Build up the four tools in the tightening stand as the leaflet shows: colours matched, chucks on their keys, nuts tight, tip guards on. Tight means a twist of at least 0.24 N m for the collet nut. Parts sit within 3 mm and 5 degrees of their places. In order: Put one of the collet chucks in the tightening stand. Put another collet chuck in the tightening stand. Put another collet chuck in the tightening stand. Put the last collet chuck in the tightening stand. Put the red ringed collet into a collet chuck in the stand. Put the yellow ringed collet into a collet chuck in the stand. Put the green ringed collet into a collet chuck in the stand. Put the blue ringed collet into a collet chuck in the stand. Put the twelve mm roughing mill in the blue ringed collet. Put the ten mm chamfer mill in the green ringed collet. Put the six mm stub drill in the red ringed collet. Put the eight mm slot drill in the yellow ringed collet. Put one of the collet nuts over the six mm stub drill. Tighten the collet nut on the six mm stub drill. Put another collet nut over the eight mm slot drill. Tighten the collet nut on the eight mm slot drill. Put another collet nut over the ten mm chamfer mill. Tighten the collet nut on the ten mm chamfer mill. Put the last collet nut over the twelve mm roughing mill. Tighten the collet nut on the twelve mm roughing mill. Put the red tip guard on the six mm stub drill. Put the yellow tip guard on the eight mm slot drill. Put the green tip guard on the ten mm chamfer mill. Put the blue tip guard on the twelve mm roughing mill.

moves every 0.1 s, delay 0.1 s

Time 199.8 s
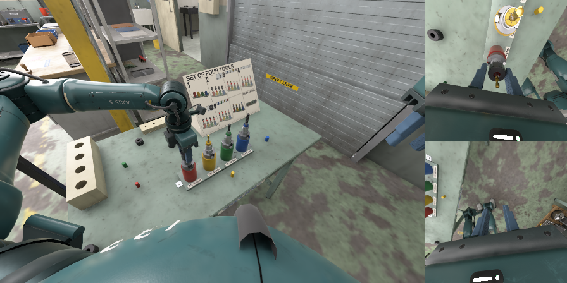C546 R598558303500600500595500469031e632526240 L477600330500600499554499416048e405537313 E512546

L500500500
hold
hold
hold
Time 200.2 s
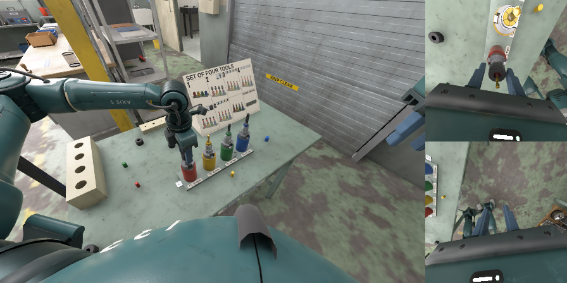C546 R598558303500600499595500469031e632526240 L477600330499600500554500416042e405537313 E512546

L500500500500497500500
L500500500500479500500
L500500500500460500500
L500500500500449500500
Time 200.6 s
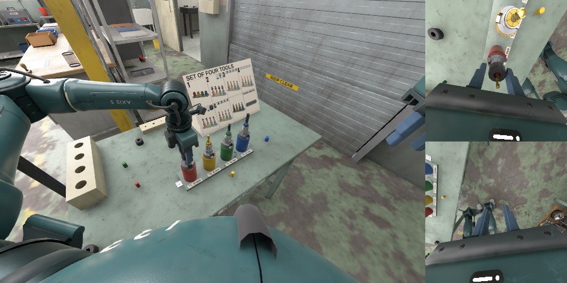C546 R598558303500600500595500469031e632526240 L477600330500600499570500429042e405538313 E512546

L500500500500445500500e501499500
L500500500500443500500e500498500
L500500500500443500500e501499500
L500500500501444500500
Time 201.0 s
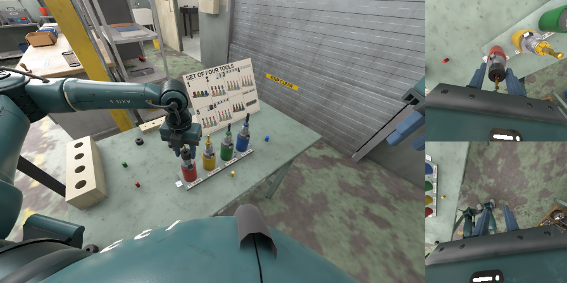C546 R598558303500600500595500469031e632526240 L477600330500600499599500512042e405538313 E512546

L500500500500444500500
L500499500500444500500
L499500499500444500500
L500500499500444500500e501498500
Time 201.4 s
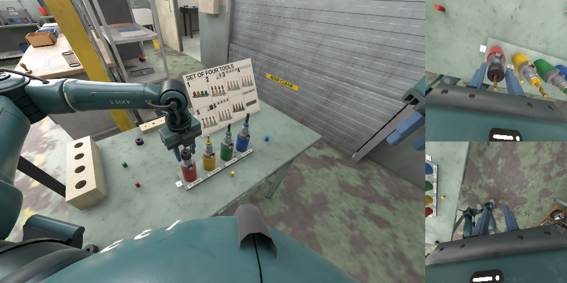C546 R598558303500600500595500469031e632526240 L477600329500600500558500581042e404538312 E512546

L500500500500443500500e500497500
L500500501500443500500e500499500
L500501500500444500500e501501500
L500500500500444500500e500500500
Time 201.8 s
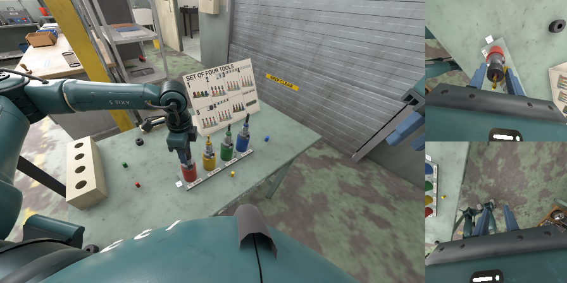C546 R598558303500600500595500469031e632527240 L477600329500600500489500599042e404538312 E512546

L500500500500444500500
L500499501500443500500
L500501500500443501500
L501500500500444501500
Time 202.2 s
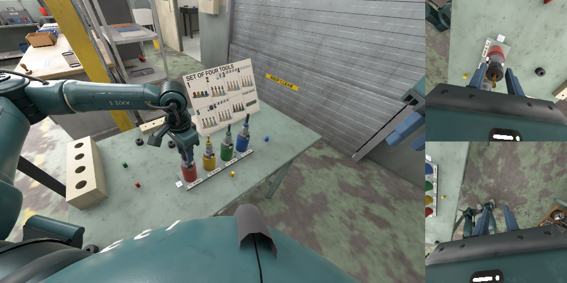C546 R598558303500600500595500469031e632526240 L477600329500600500413500550042e404539312 E512546

L501500500500444500500e501498500
L500500500501444500500
L500499500500444500500
L500499500500443500500
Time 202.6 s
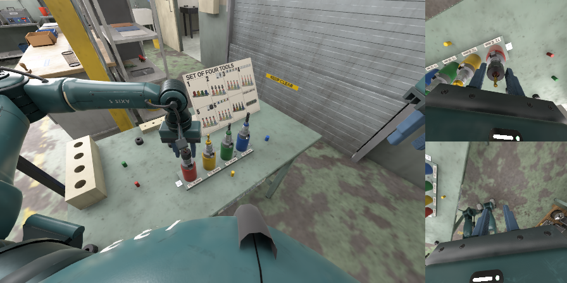C546 R598557303500600499595500469031e632526241 L478599329500600500402500480042e404537313 E512546

L499500500500444500500
L500500500500452500500
L500500500500462500500e502497501
L500500500500477500500
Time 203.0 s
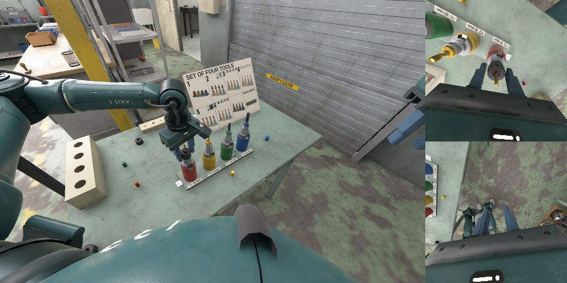C546 R598558303500600499595500469031e632526240 L478600329500600500448500415042e404539312 E512546

hold
hold
L500500500500501500482
hold
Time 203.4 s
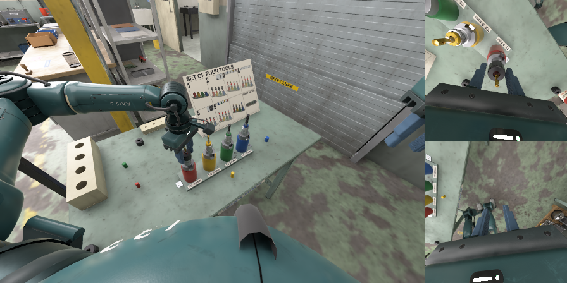C546 R598559303500600499595500469031e632527240 L478601329500600500454500411042e404539312 E512546

hold
hold
hold
hold
L501500500500517500500
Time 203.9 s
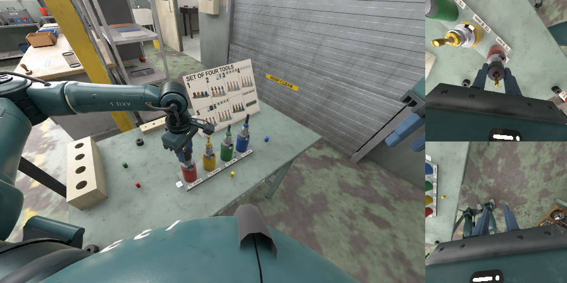C546 R598558303500600500595500469031e632526240 L478601329500600500454500411034e404539313 E512546

L501500500500535500500
L501500500500547500500
L500501500500551500500
L500501500500553500500
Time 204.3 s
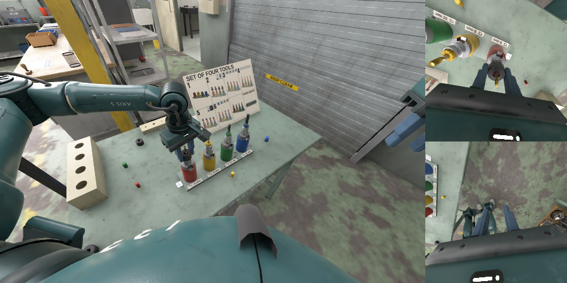C546 R598558303500600499595500469031e632526240 L478601329500600500415500447034e404539313 E512546

Re499500500 L500500499500554500500e500497500
L500500499500554500500
L499501499500553500500
L499501500500553500500
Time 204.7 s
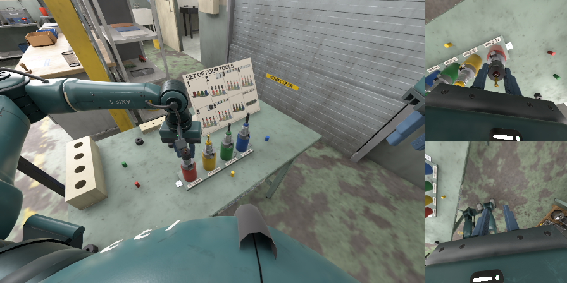C546 R598557303500600499595500469031e632525240 L478600329500600500405500532034e404538313 E512546

L498501500500553500500
L498501500500553501500e500498500
L498501500500553501500e499497500
Re500503501 L498501500500554501500e500498500
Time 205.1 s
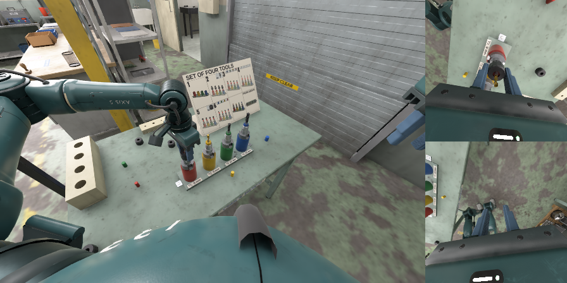C546 R598558303500600499595500469031e632525240 L478600329501600500456500590034e404538313 E512546

L497501500500554501500e500499500
L497501501500553501500
L498501501500553500500
L499501501500553500500
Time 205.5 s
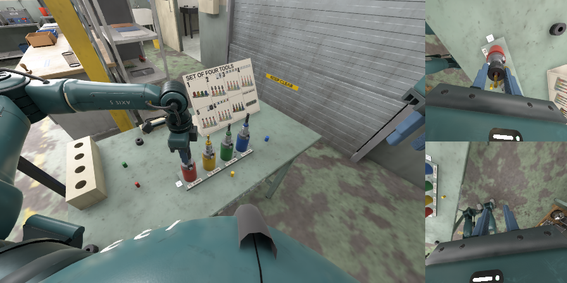C546 R598558303500600499595500469031e632526240 L477600329500600500533500594033e404538313 E512546

L499501501500553500500
L499501501500553500500e501497500
L499501501500554500500
L499501501500554500500
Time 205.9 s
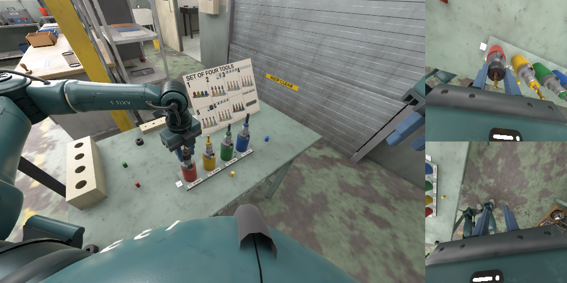C546 R598557303500600500595500469031e632526241 L477599329500600499585500552033e405537313 E512546

L499501501500553500500
L499501501500549500500
L499501501500543500500e502498501
Re500500500 L499501501500533501500
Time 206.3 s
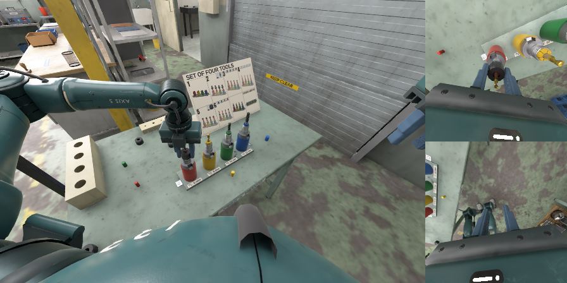C546 R598557303500600500595500469031e632525240 L477600329500600499598500480033e404537313 E512546

L499501501500525501500e502498501
L499501501500521500500
L500501501500520500500
L500501501500520500500
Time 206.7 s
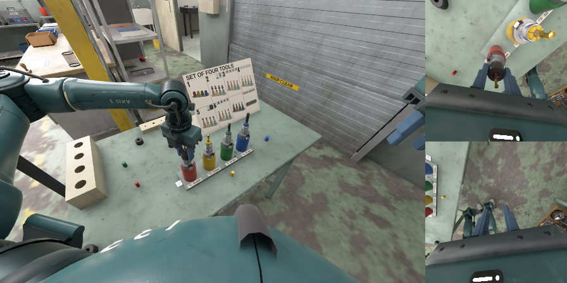C546 R598557303500600500595500469031e632526240 L477600329500600499584499446033e404537313 E512546

L500500501500520501500
L500500501500516500500
L500500500500498500500
L500500500500493500500
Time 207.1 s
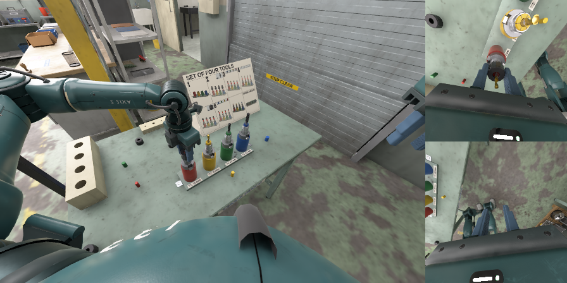C546 R598557303500600500595500469031e632526240 L477600330500600499570499429034e405537313 E512546

hold
hold
hold
L500500500500499500514
L500500500500499500511
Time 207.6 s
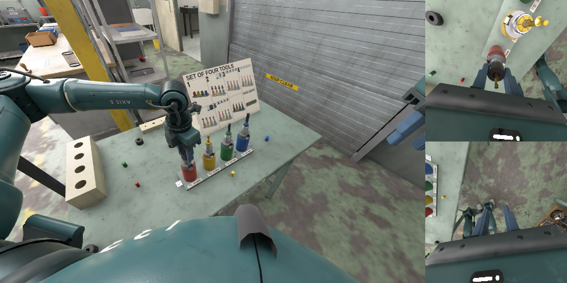C546 R598557303500600500595500469031e632526240 L477600329500600499574500433035e405537313 E512546

hold
hold
hold
hold
L500492500
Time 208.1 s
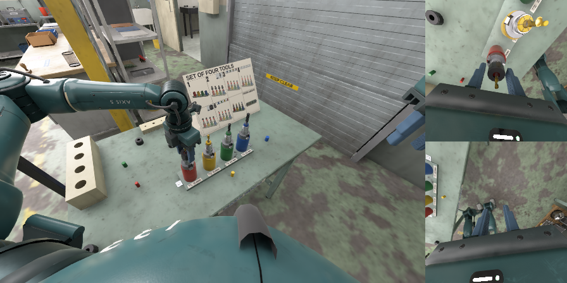C546 R598557303500600499595500469031e632526240 L477600329500600499575500433044e405537313 E512546

L499481500500499500508
L497469501500492500500
L494461503500482500500
L483464512500473500500
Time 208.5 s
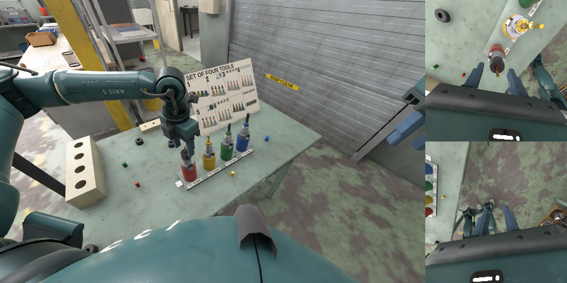C546 R598557303500600500595500469031e632526240 L475586331500600500585500448052e403533312 E512546

L471474521500468500500
L463494527500467500500e479497484
L460513530500466500500
L461525531500466500500
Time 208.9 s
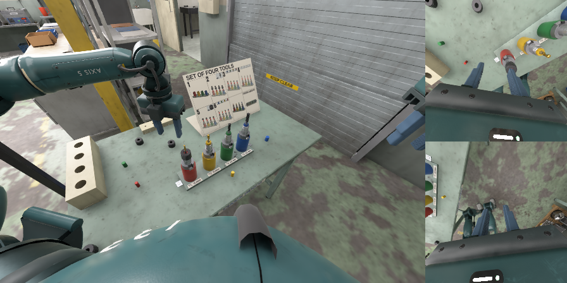C546 R598557303500600500595500469031e632526240 L461584340501600500599499489052e395531305 E512546

L462529530500466500500
L461530528500466501500
L460531527500466501500
L460531527500466500500
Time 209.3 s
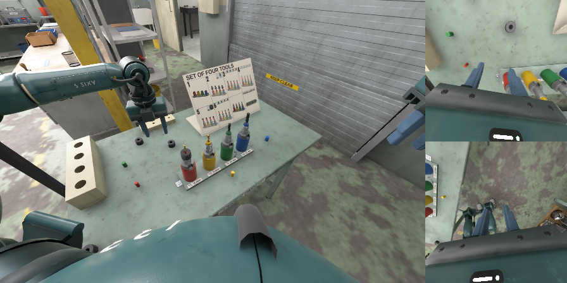C546 R598557303500600500595500469031e632526240 L444597352500600499592500539052e390537301 E512546

L461530527501466500500
L462530528501467501500e500507500
L463531527501467501500e504507504
L464530527500467500500
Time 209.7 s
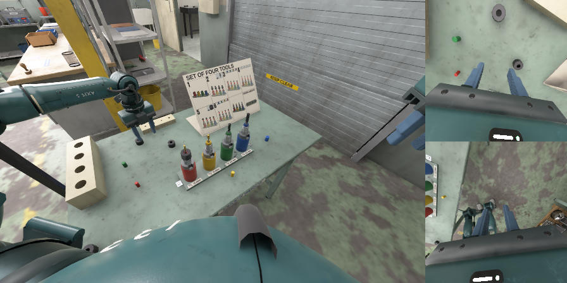C546 R598558303500600500595500469031e632526240 L426612365500600499557500582052e390541301 E512546

L466529526500469500500
L471524522501473500500
L476519517501478500500
L482514513501483501500
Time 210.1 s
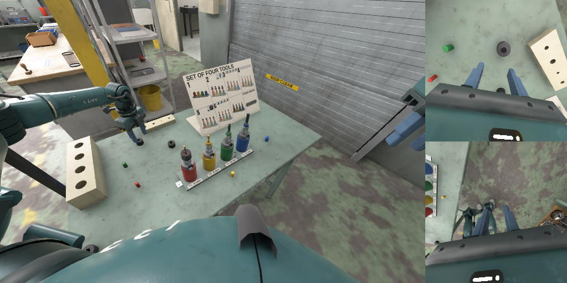C546 R598558303500600499595500469031e632526240 L415621373501600499525500597052e394546304 E512546

L486512511501487501500
L491508508500492500500
L494505504500495500500
L497502502
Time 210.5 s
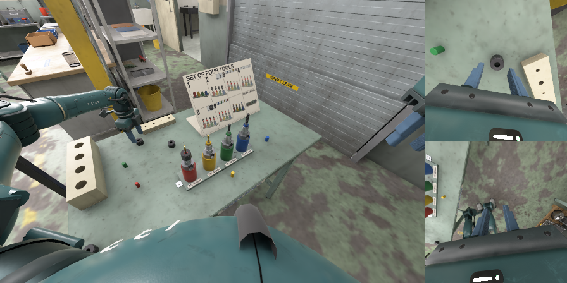C546 R598558303500600500595500469031e632526240 L410625376500600500510500599052e397548306 E512546

hold
hold
hold
hold
L500507500
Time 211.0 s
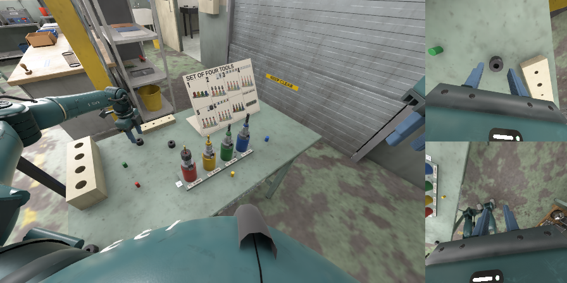C546 R598558303500600500595500469031e632526240 L410625376500600500511500599052e397548306 E512546

L500514501
L500518500
L500516500
L500513500
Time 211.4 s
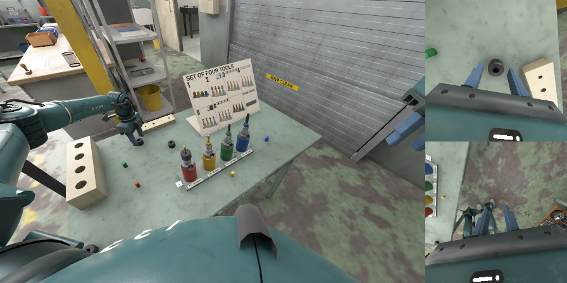C546 R598558303500600499595500469031e632526240 L410632376500600500511500599052e398552307 E512546

L500508500
L499504500
hold
hold
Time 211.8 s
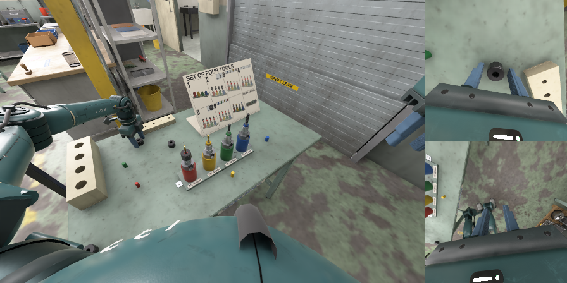C546 R598558303500600499595500469031e632526240 L410634376500600500511500599052e399553308 E512546

L501500500500500500472
hold
hold
hold
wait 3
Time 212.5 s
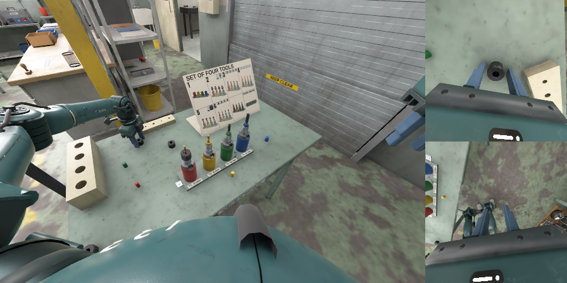C546 R598558303500600499595500469031e632526240 L410634376500600500511500599039e399553308 E512546

hold
hold
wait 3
L500492500500497500500
L502484498500492500500
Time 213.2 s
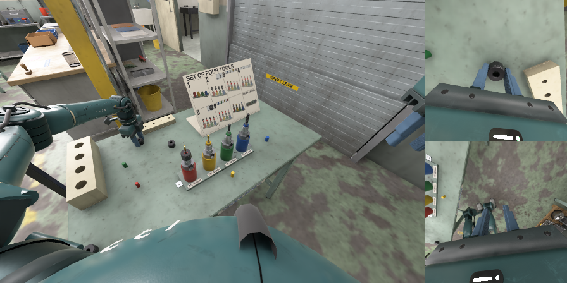C546 R598558303500600499595500469031e632526240 L410634376500600500510500599034e399552307 E512546

L510475495500484500500
L520470491500475500500
L530469488500468500500
L538471484500464500500e494483497
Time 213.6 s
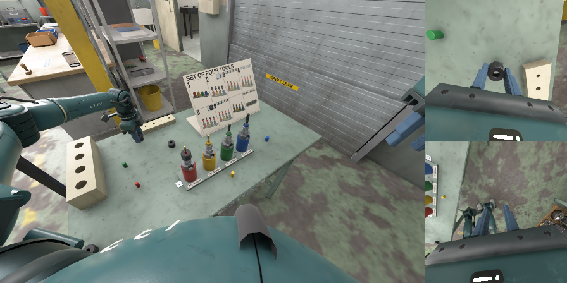C546 R598558303500600499595500469031e632526240 L416623374500600500482500598034e395546305 E512546

L543473482500462500500
L544473482500461499500
L543473482499461499500
L542473482499461500500
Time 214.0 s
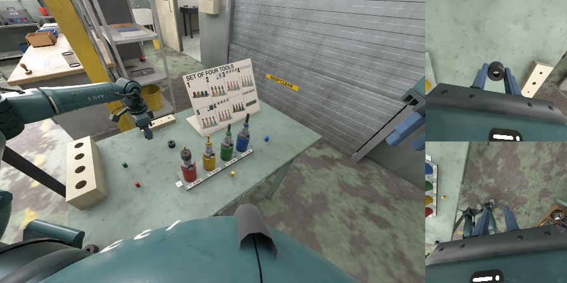C546 R598558303500600499595500469031e632526240 L434611366500600501432499574034e394541305 E512546

L543474483499462500500
L543474483500462500500
L542474483500461500500e514487510
L543474482500461500500e516486511
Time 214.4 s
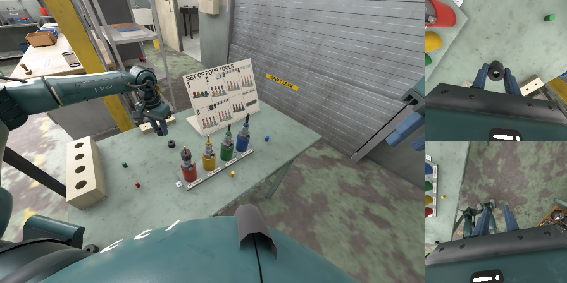C546 R598557303500600499595500469031e632526240 L455598358500600500402500519034e399536309 E512546

L542474481499461499500e518486511
L542475481500461499500
L542475481500462500500
L543473481500462500500
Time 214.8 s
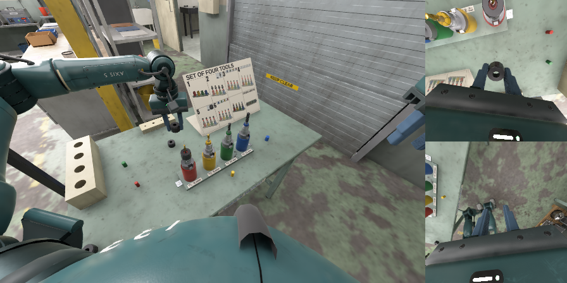C546 R598557303500600499595500469031e632525240 L471588351500600501405500470034e407529313 E512546

L542476482499463500500
L540479484499465499500
L535484487500470499500
L528492490500476500500
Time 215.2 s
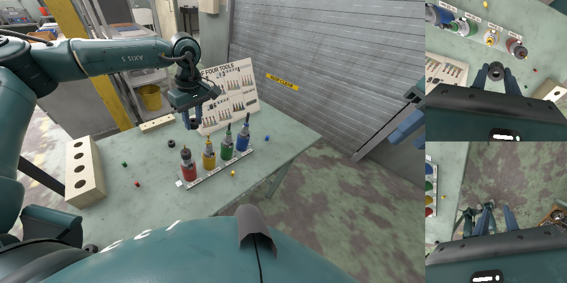C546 R598557303500600499595500469031e632526240 L490578344500600500436500423034e419524318 E512546

L520501493500481500500
L512508496500486500500
L505510499500491500500
L502507500500495499500
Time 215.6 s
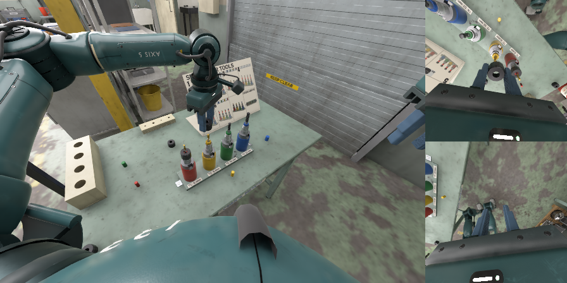C546 R598557303500600499595500469031e632526240 L496579342500600500454500411034e424524320 E512546

L501504500
L500501500500500500500
hold
hold
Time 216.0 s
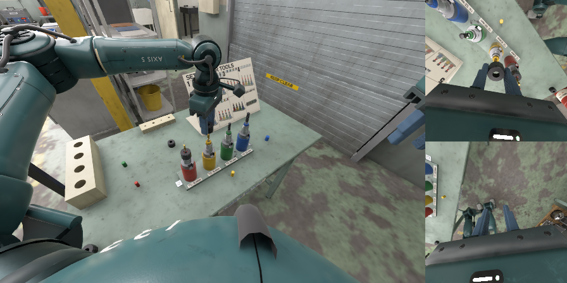C546 R598557303500600499595500469031e632526240 L496581342500600500456500410034e424524320 E512546

L500500500
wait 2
L500501500
L500502500
L500504500499500500500
L500505500
L500506500
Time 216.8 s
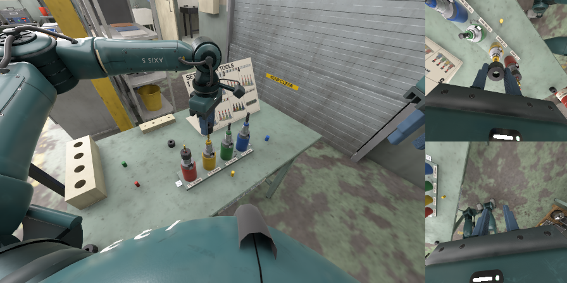C546 R598557303500600500595500469031e632526240 L496582342500600499456499410034e424525320 E512546

L500505500
L500505500
L500505500
L499505500
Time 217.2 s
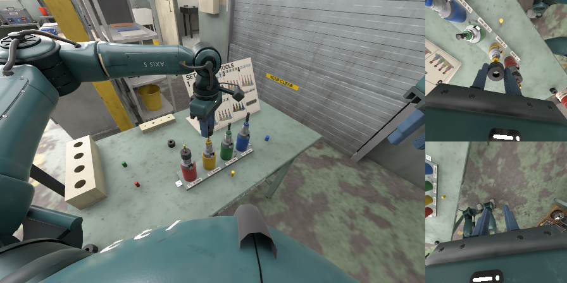C546 R598557303500600499595500469031e632526240 L496585342500600499456499410034e424526320 E512546

L499505500
L500506500
L500506499
L500505499
